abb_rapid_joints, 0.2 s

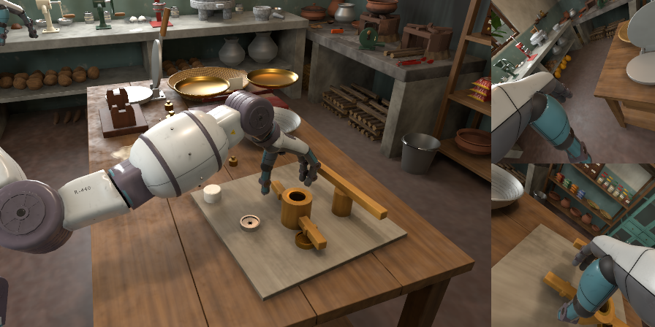R joints 11 53 45 84 45 -70 9, 477 -918 861, 0 0 -100, 76 -65 0, 93, tips 21 1 153, 30 115 154, 6 115 155. L joints 66 33 -10 113 35 -106 21, 741 309 1053, 0 0 -100, -100 0 0, 119, tips 21 14 152, 30 -130 154, 6 -130 154. Torso joints 441. Base. Camera -286 -1153 1397, 78 35 -52, 41 -91 0
T_ROB_R: MoveAbsJ [11.1,53.4,44.6,83.9,45.2,-69.7,8.8], vmax, fine, tool0;
T_ROB_R: g_MoveTo 93.2;
T_ROB_R: Set_thumb [21.4,1.2,153.3];
T_ROB_R: Set_index [29.7,114.7,154.5];
T_ROB_R: Set_middle [5.7,114.8,154.5];
T_ROB_L: MoveAbsJ [66.4,33.4,-10.1,113.1,34.8,-106.1,21.4], vmax, fine, tool0;
T_ROB_L: g_MoveTo 119.0;
T_ROB_L: Set_thumb [21.4,13.5,151.9];
T_ROB_L: Set_index [29.9,-129.6,153.6];
T_ROB_L: Set_middle [5.8,-130.1,154.5];
Set_torso [440.5];
Set_base [0.0,0.0,0.0];

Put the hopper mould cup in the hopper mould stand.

T_ROB_R: MoveAbsJ [10.5,53.2,45.7,83.3,45.0,-69.6,8.5], vmax, fine, tool0;
T_ROB_R: g_MoveTo 93.1;
T_ROB_R: Set_thumb [21.8,1.1,153.3];
T_ROB_R: Set_index [29.6,115.0,154.4];
T_ROB_R: Set_middle [5.7,115.1,154.5];
